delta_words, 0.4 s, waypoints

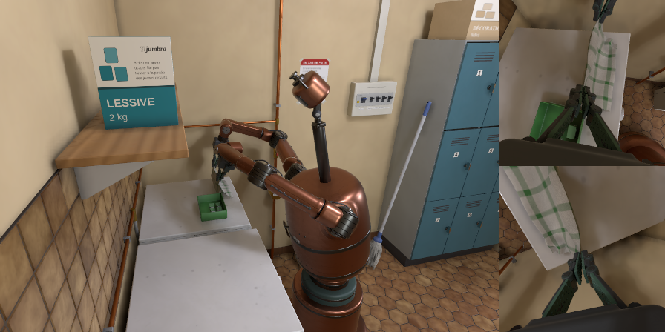R -225 760 1807, -32 94 9, -93 -29 -22, 3. L -177 761 1606, -37 83 42, 93 30 22, 3. Camera 890, 0 39 92, 100 0 0

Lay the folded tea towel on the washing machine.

R left 57 down 52 near 14 tipnear 1 tipleft 3 open 3 L left 56 down 53 near 14 tipnear 1 tipleft 3 open 2
